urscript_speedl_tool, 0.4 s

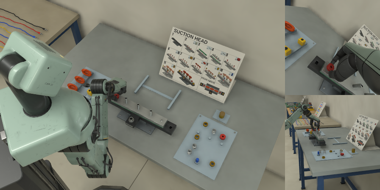R -181 1214 879, 0 100 0, 49 0 87, 11, tips 12 36 148, 20 78 150, 9 54 76, -14 51 67. Base. Camera 1326, -3 81 59, 100 4 0

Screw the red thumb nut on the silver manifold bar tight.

speedl(in_tool([0.000, 0.000, -0.002, 0.00, 0.00, 0.00]), a=5)
rq_move(218)
set_thumb([-0.001, -0.015, -0.002])
set_index([-0.001, 0.016, -0.001])
set_middle([0.000, 0.000, 0.000])
set_ring([0.000, 0.000, 0.000])
set_base([0.000, 0.000, 0.002])
